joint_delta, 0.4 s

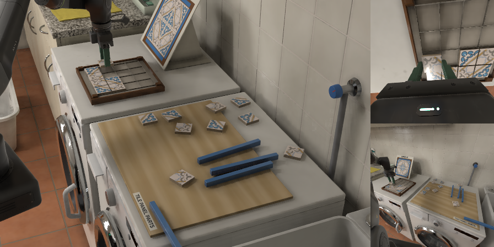R joints -38 63 47 0 69 52, 642 366 60, 1 0 -100, -25 -97 0, 48. Torso joints 490. Base. Camera -176 -1273 928, 49 69 -54, 81 -59 -1

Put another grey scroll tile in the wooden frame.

R500515505500480500492
